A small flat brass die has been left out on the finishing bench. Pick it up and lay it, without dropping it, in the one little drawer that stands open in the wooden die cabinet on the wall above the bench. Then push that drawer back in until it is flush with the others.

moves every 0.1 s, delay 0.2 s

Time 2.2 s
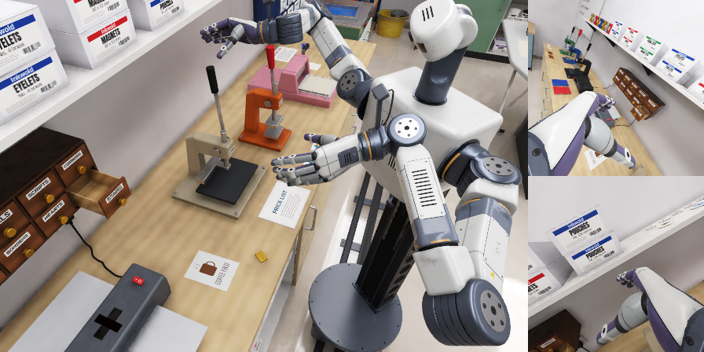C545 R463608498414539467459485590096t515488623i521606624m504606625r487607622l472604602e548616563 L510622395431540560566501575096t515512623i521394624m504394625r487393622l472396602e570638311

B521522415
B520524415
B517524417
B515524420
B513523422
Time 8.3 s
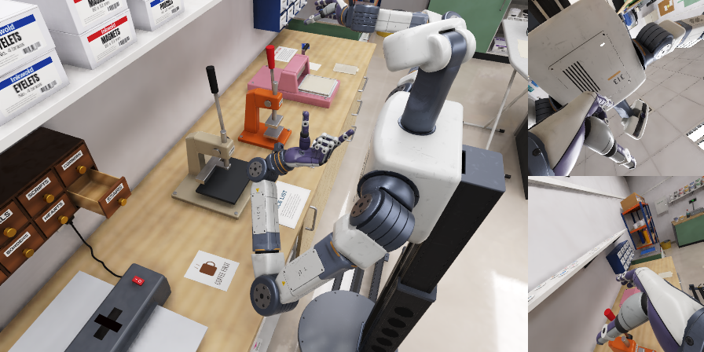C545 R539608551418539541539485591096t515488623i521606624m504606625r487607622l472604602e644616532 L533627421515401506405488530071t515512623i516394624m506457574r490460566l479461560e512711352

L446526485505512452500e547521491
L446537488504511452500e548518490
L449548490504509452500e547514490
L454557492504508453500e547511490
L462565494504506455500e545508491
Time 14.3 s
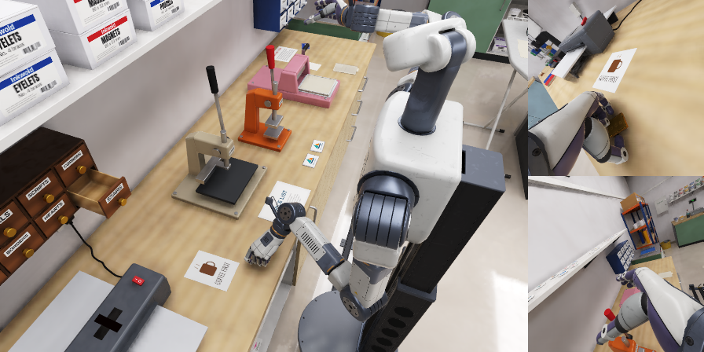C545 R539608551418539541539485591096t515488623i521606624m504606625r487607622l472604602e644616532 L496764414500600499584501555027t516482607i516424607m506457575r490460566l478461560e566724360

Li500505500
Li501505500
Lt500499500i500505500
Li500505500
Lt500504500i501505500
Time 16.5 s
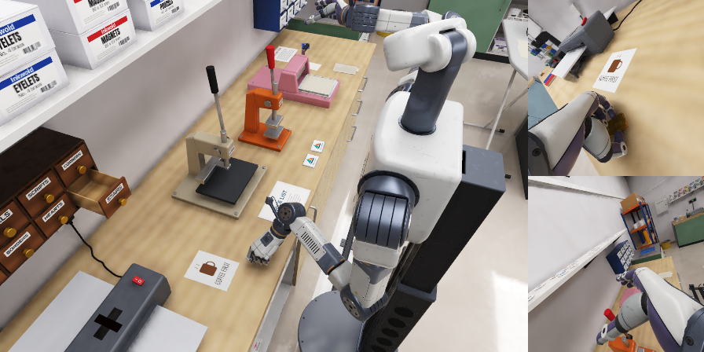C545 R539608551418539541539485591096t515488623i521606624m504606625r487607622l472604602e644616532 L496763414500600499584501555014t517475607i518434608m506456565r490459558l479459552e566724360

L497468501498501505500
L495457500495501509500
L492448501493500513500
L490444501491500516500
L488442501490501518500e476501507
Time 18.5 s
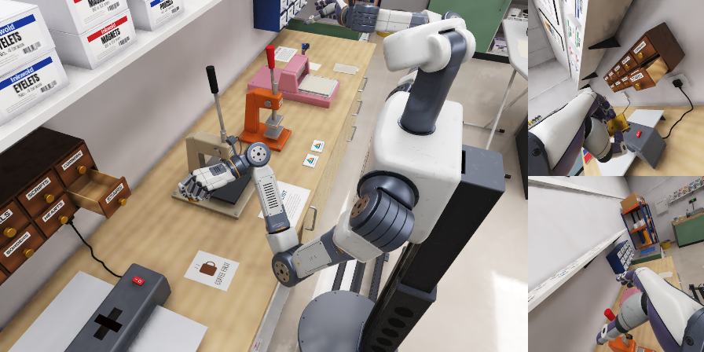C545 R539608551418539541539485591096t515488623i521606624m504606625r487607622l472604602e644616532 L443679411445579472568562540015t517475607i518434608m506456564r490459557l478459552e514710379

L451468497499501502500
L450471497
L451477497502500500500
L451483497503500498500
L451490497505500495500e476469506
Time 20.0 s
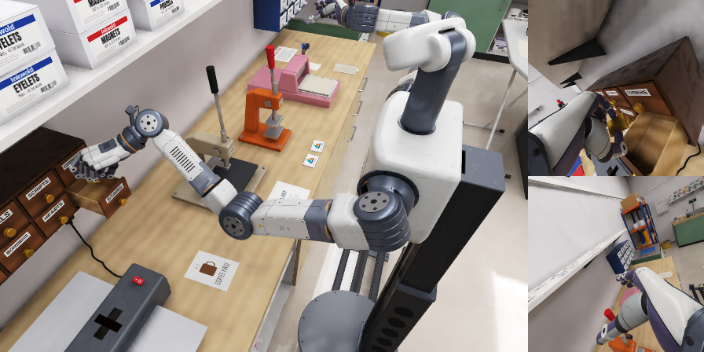C545 R539608551418539541539485591096t515488623i521606624m504606625r487607622l472604602e644616532 L386661408457588481574547548015t517475607i518434608m506456564r490459557l478459552e485673389

L492513503502500499500
L488520505503500498500
L486522506503500499500
L487523506503500500500t499498498r500499500
L489522506502501502500
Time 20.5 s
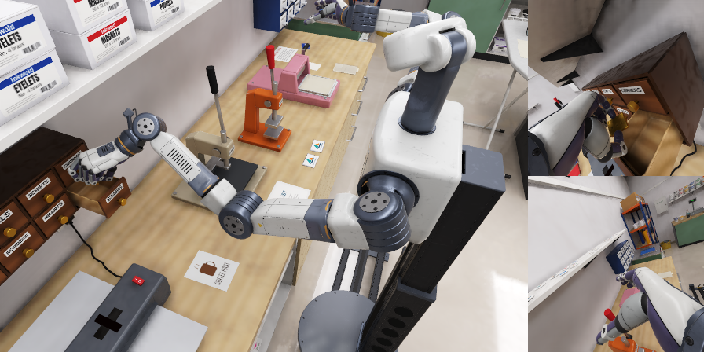C545 R539608551418539541539485591096t515488623i521606624m504606625r487607622l472604602e644616532 L384665409458589483575544549015t517475607i518434608m506456564r490459557l478459552e485673390

L492519504501503503500
L495516502500504504500
L497513500499504504500
L498510499498503504500
L499506499
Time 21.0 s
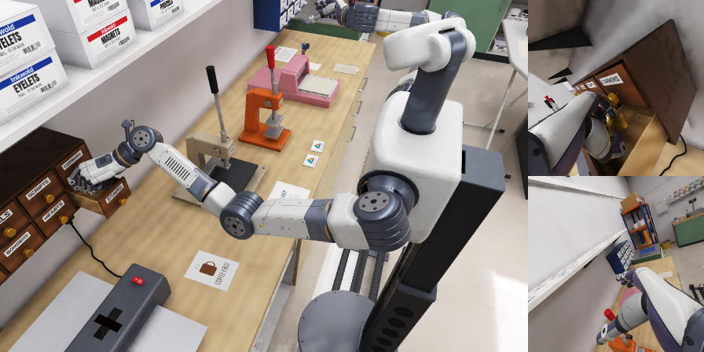C545 R539608551418539541539485591096t515488623i521606624m504606625r487607622l472604602e644616532 L378676412455588487575546547015t517474607i518434608m506456564r490458557l478459552e486676389

hold
hold
L500501500
L501503501498501500500
L501505501496501500500
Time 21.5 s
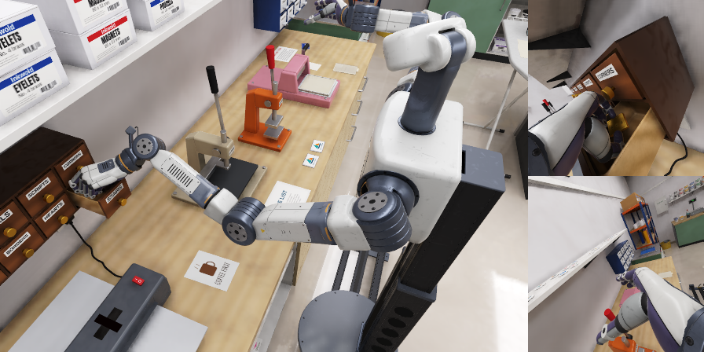C545 R539608551418539541539485591096t515488623i521606624m504606625r487607622l472604602e644616532 L378678412452587487575549545015t517474607i518434608m506456564r490458557l478459552e487678388

L501505501495500500500
L501505501495500499500
L502504501495501497500
L502505501496502496500
L501505502498502496500
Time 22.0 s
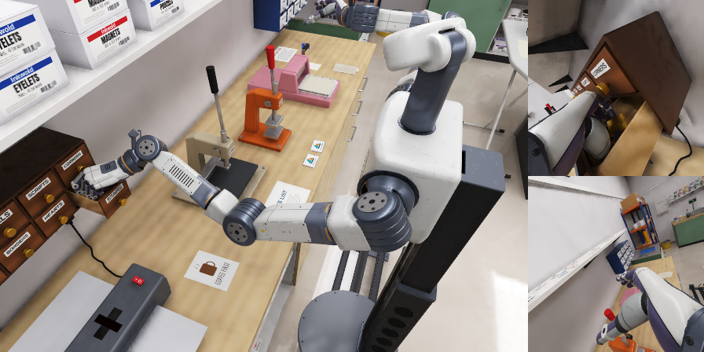C545 R539608551418539541539485591096t515488623i521606624m504606625r487607622l472604602e644616532 L378681412453586480576551540015t517474607i518434608m506456564r490458557l478459552e487678388

L500505502500502496500
L500504502502502495500
L501504502502502494500
L501505501503501494500
L501505501503500493500
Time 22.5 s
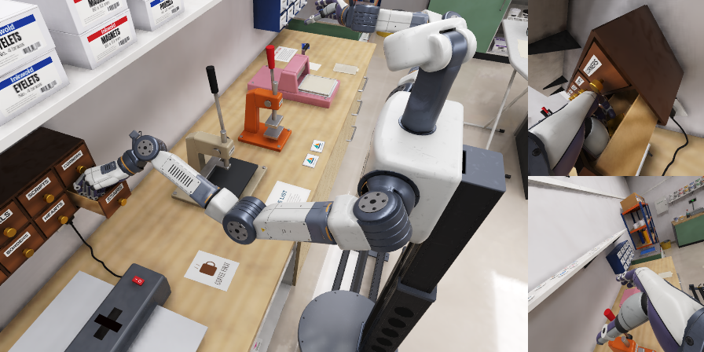C545 R539608551418539541539485591096t515488623i521606624m504606625r487607622l472604602e644616532 L379683413459589482581545538015t517474607i518434608m506456564r490458557l479459552e487677389

L502505501503500493500
L502505501503500493500
L501504501503500494500
L501504501502500495500
L501503501501500497500
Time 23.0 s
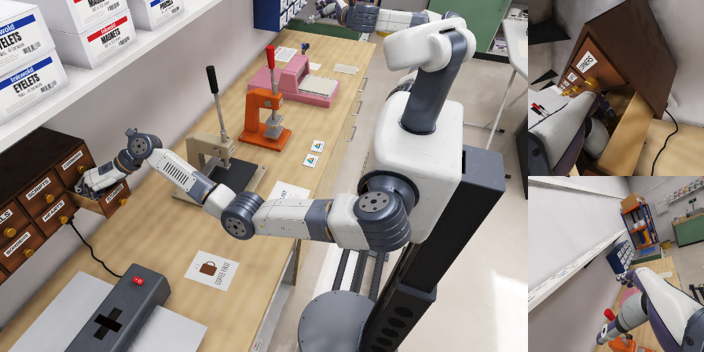C545 R539608551418539541539485591096t515488623i521606624m504606625r487607622l472604602e644616532 L381685413469594486585534539014t516474607i518434608m506456564r490458557l479459552e486674390

hold
hold
hold
Lt500499500i500503499
L500502500t499500500i500501500
Lt500502500i500498500
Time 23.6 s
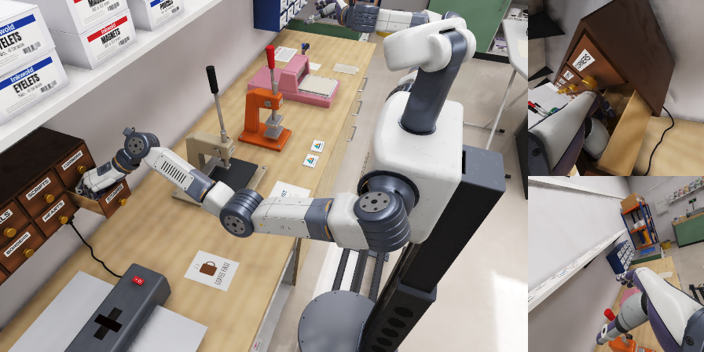C545 R539608551418539541539485591096t515488623i521606624m504606625r487607622l472604602e644616532 L381686413473595488587530540014t516474607i518434609m506456564r490458557l479459552e486673391

L500501500t500504501i500496500
Lt500504500
L499500500
L499499500499500503500
L498497500497500506500t500501499
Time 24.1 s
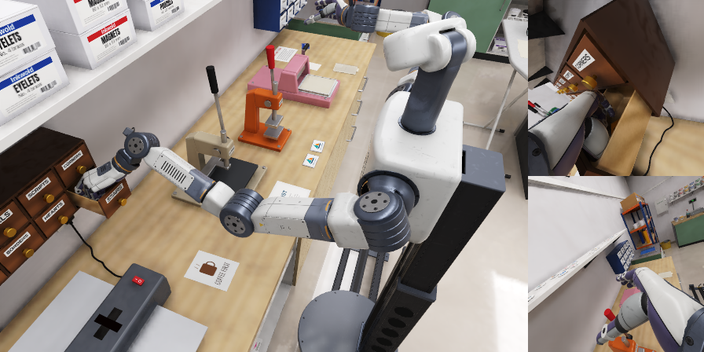C545 R539608551418539541539485591096t515488623i521606624m504606625r487607622l472604602e644616532 L381686414473595488587530540020t516478607i517430609m506456564r490458557l479459552e486673391

L498496499496500509500
L497494498495499511500
L497492497497498511500t500501500
L497488496499496511500
L498482497505494507500t500499501
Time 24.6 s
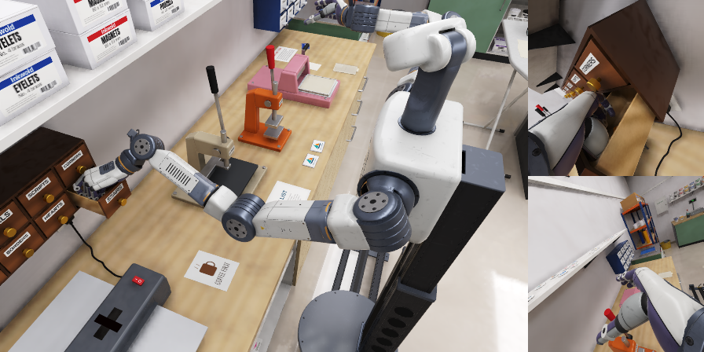C545 R539608551418539541539485591096t515488623i521606624m504606625r487607622l472604602e644616532 L379683413460590482581544539021t516479606i517430609m506456564r490458557l479459552e487677389

L500476497509493502500
L506468497507494498500i500499499m500500502r500501502l500501501
L513463494501495497500t501499499m500501505r500502503l500501504
L517463492497498497500t501499499m500500506r500503504l500501503
L518465492i499500500m500500506r500501505
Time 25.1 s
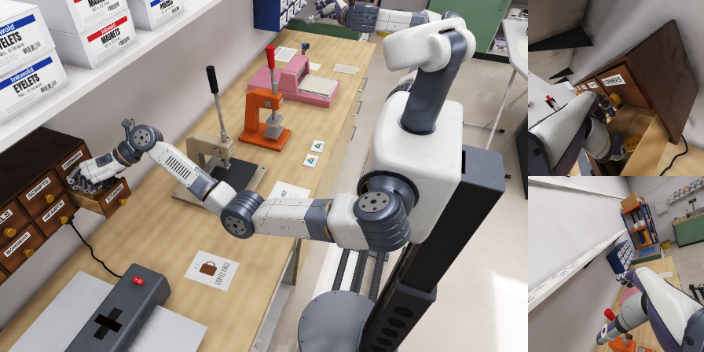C545 R539608551418539541539485591096t515488623i521606624m504606625r487607622l472604602e644616532 L381670411458589485575544550020t516478607i518429608m506456566r490459559l478460553e486673391

L514473493498501499500m500500505r500500504l500500502e498499496
L510481495r500499504
L504491497499501499500r500500502
Lm500500501r500500502l500500502
hold
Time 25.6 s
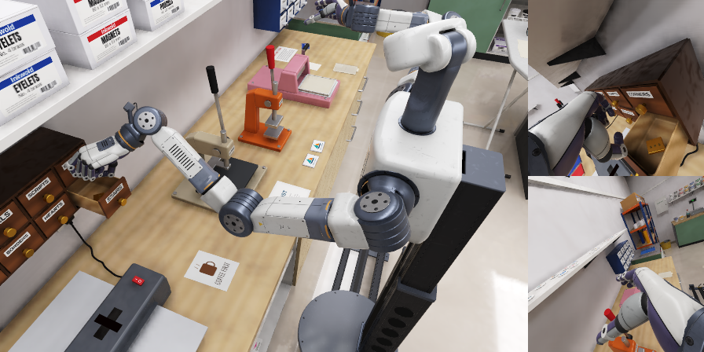C545 R539608551418539541539485591096t515488623i521606624m504606625r487607622l472604602e644616532 L387658408459590483576544548019t516477606i517429608m506456574r490460565l478460557e485672391

hold
L508501497499502502500t499510504i499489505l501500501
L518501494498505503500t499515513i498480517
L531503489496509504500t499521517i499481516
L539505487495512506500t502515513l500501501
L544514486495515508500t500508506i500496502e524552461
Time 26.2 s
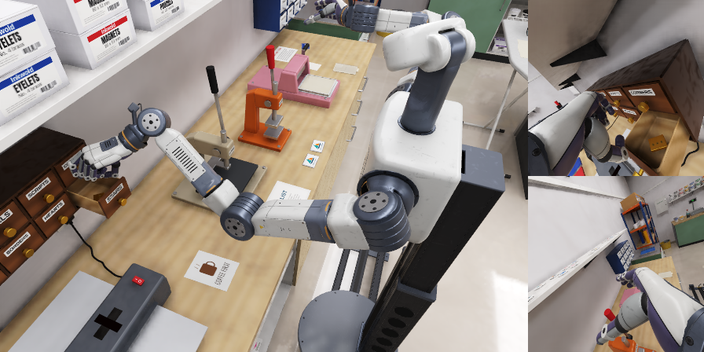C545 R539608551418539541539485591096t515488623i521606624m504606625r487607622l472604602e644616532 L392658406456588483577547543038t516488615i515414621m506456574r490460566l479460559e488680387

L544524489495516509500e526551445
L538535494495517509500t500502500e529546440
L532544498496517508500t499502500e537542445
L528549501497517508500
L525548502498516508500
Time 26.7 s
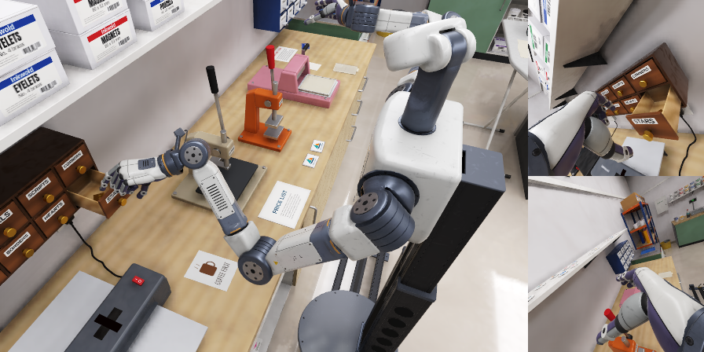C545 R539608551418539541539485591096t515488623i521606624m504606625r487607622l472604602e644616532 L411668401440579489577561518053t516500624i515406625m506456574r490460566l478461560e502704364

L516543505498514508500
L504535507498511506500
L489522509499507503500
L479510510
L477501509
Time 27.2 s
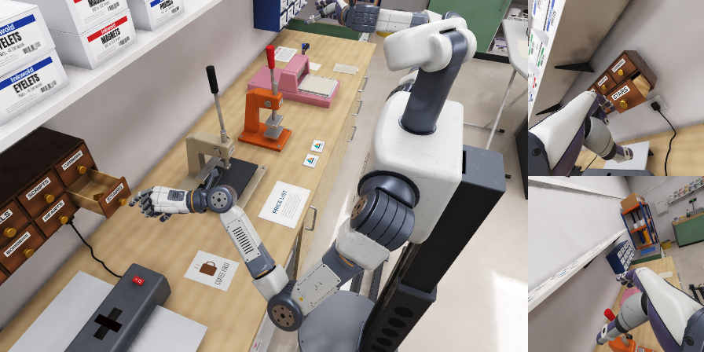C545 R539608551418539541539485591096t515488623i521606624m504606625r487607622l472604602e644616532 L418689404430571501571570498055t515501624i515406625m506456574r490460566l478461560e517713347

L480500508
L481500508
L479500509i501499500
L475500510i501498500e486493516
L473500511
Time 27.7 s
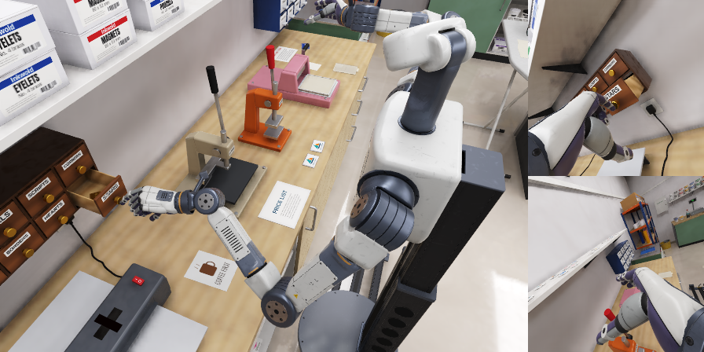C545 R539608551418539541539485591096t515488623i521606624m504606625r487607622l472604602e644616532 L408690408429571502571571497054t515501624i514407625m506456574r490460566l478461560e510710352

L475500510
L479500509
L483500507i500498500
L486499505
L488499504
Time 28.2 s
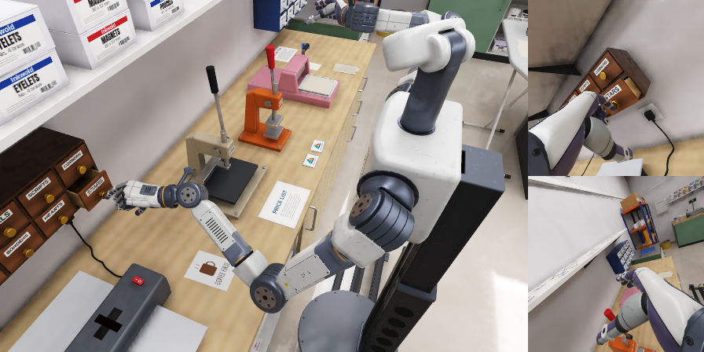C545 R539608551418539541539485591096t515488623i521606624m504606625r487607622l472604602e644616532 L396690413430571502571570497055t515501624i515406625m506456574r490460566l478461560e503705359

L489500504
L492501503
L494500503
L497500501
hold
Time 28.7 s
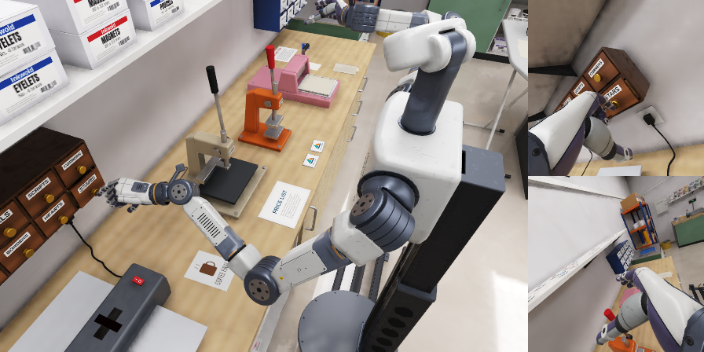C545 R539608551418539541539485591096t515488623i521606624m504606625r487607622l472604602e644616532 L391690415430571502571571497055t515501624i515405626m506456574r490460566l478461560e501703361

L499501500
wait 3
L498500501
L497500501i500500499
L497500501
L497500501
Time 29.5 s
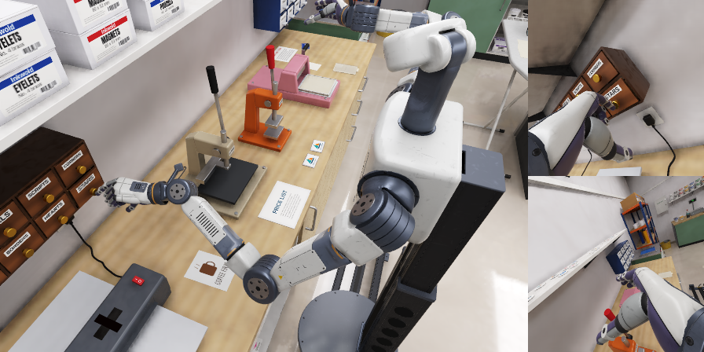C545 R539608551418539541539485591096t515488623i521606624m504606625r487607622l472604602e644616532 L390690415429571502571571497055t515501624i515405626m506456574r490460566l478461560e500702362

hold
L498500501
L498500501
L497500501i501499501
L497500501
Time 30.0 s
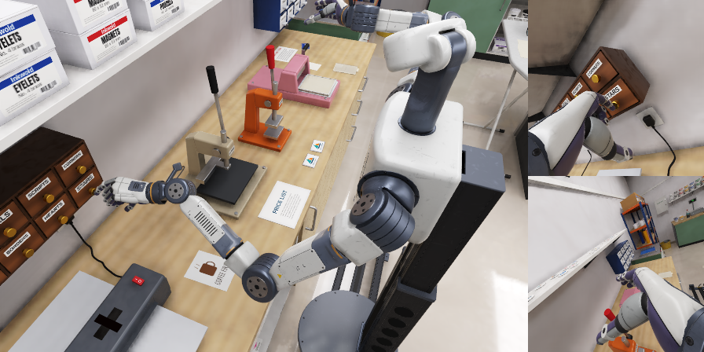C545 R539608551418539541539485591096t515488623i521606624m504606625r487607622l472604602e644616532 L389690416429571502571571497055t515501624i515406625m506456574r490460566l478461560e500702362

L500500500
Li501497500
hold
Li500497499
hold
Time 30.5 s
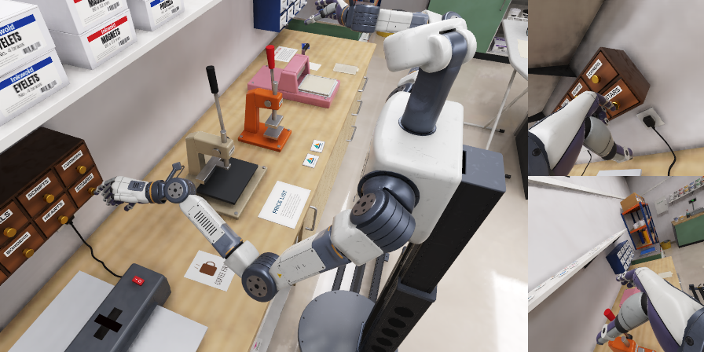C545 R539608551418539541539485591096t515488623i521606624m504606625r487607622l472604602e644616532 L389689416429571503571571498054t515501624i515407626m506456574r490460566l478461560e499702363

Li500497499
L499501500t500502500i500494500
L503500499t500511498i501485497
L510500496i501482496
L519498492t500508499i501483494
L528497488500500500500i500494498
L537495485i499503501
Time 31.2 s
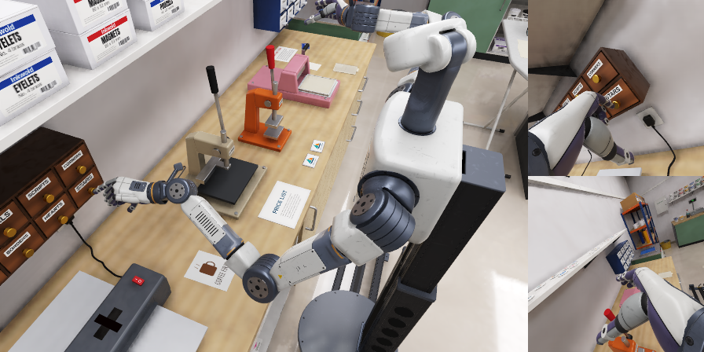C545 R539608551418539541539485591096t515488623i521606624m504606625r487607622l472604602e644616532 L392689415429571502571571497071t515510623i516392623m506456574r490460566l478461560e502704360

L543494482i499506503
L543494483
L538495485e522512482
L529497489e518509488
L521498492e513507491
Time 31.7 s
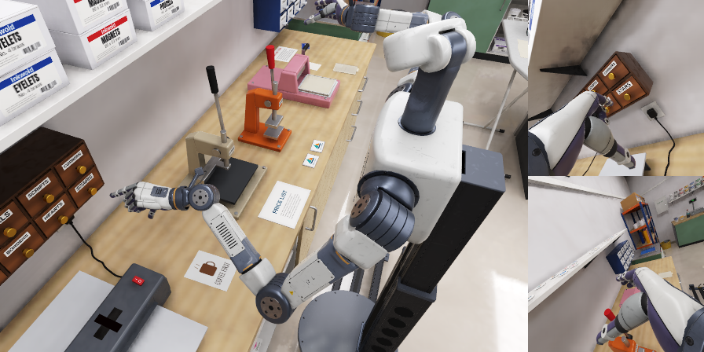C545 R539608551418539541539485591096t515488623i521606624m504606625r487607622l472604602e644616532 L410687407429570503570571497071t515512623i515395624m506456574r490460566l478461560e512710349

L511499495
L504500498
hold
hold
hold
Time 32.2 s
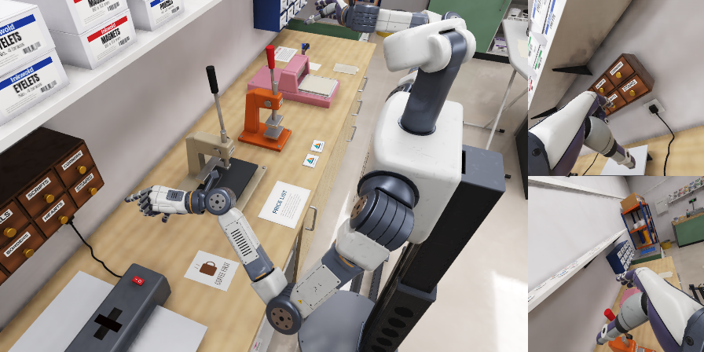C545 R539608551418539541539485591096t515488623i521606624m504606625r487607622l472604602e644616532 L418686404429571502571571497071t515512623i515396624m506456574r490460566l478461560e515712347

hold
hold
hold
hold
hold
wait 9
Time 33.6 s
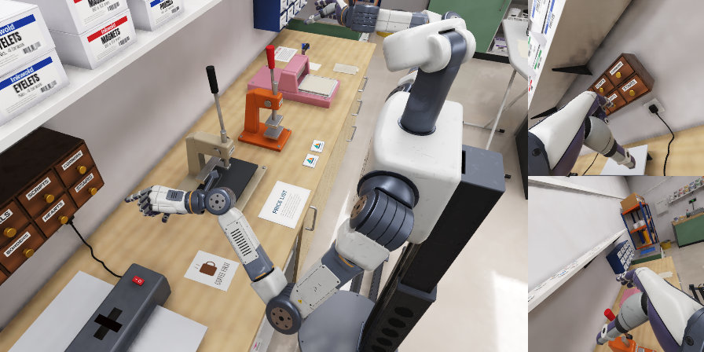C545 R539608551418539541539485591096t515488623i521606624m504606625r487607622l472604602e644616532 L418686404429571502571571497071t515512623i515396624m506456574r490460566l478461560e515712347

done
